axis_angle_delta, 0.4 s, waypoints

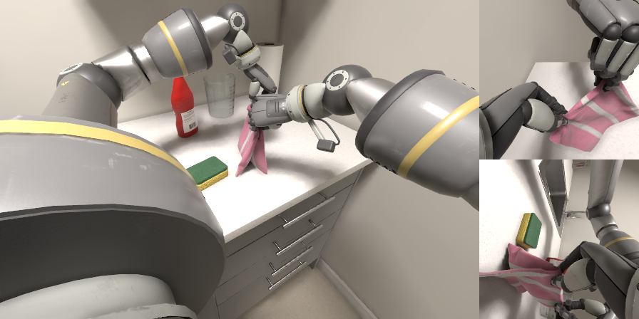R 492 405 131, 26 66 -71, -89 45 10, 0, tips 11 35 104, 14 46 106, 6 38 53, -9 36 47, -18 35 43. L 539 477 134, -16 11 -98, -81 55 19, 0, tips 12 -35 104, 19 -44 106, 3 -44 106, -10 -38 103, -23 -40 92. Camera 241 74 360, 41 68 -61, 86 -52 0

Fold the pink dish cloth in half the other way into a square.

right position: 4.6 -3.2 -4.4; rotation: -0.67 -0.74 0.08 2.6; thumb: 0.9 4.2 -3.1; index: 1.1 -4.3 -3.5; middle: 0.0 -0.1 0.0; ring: 0.0 0.0 0.0; little: 0.1 -0.1 0.1
left position: 4.7 -3.2 -4.6; rotation: -0.58 -0.81 0.00 4.5; thumb: 0.9 -4.2 -3.2; index: -0.4 2.9 -1.8; middle: 0.1 1.6 -0.9; ring: 0.0 -0.1 0.0; little: 0.0 0.0 0.0
